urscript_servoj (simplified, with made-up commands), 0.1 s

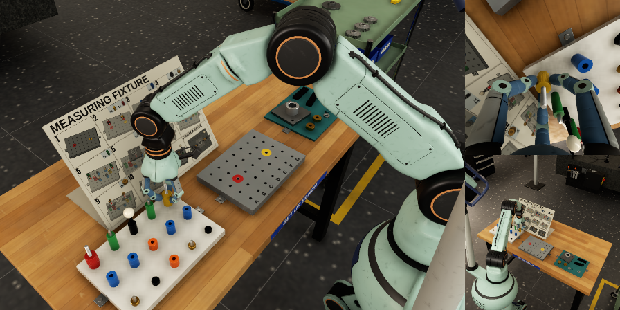R joints -23 42 82 -4 49 -96, 521 232 896, 0 0 -100, -53 85 0, 23, tips 0 -19 147, 19 11 147, -15 9 147. Torso joints 281. Base. Camera 4 610 1619, 45 -57 -69, -78 -63 1
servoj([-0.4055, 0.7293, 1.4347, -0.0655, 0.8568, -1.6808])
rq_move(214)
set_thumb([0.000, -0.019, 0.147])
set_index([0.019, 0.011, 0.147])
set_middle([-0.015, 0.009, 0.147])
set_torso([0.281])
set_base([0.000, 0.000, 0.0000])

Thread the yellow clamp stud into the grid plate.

servoj([-0.4056, 0.7229, 1.4372, -0.0653, 0.8608, -1.6811])
rq_move(247)
set_thumb([0.000, -0.005, 0.141])
set_index([0.003, 0.002, 0.139])
set_middle([-0.004, 0.002, 0.140])
